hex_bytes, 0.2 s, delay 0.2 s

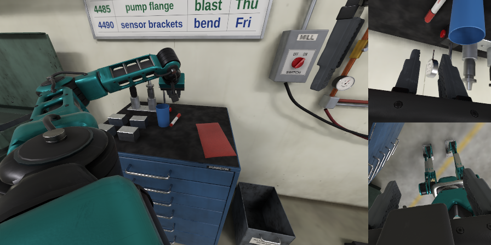R 208 43 136, 0 100 0, 57 0 -82, 94. L -44 209 603, 2 74 68, -100 0 3, 29. Camera 402, 0 51 86, 100 0 0

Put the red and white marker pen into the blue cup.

8008018008008008000007F97599BE72B8717172CA
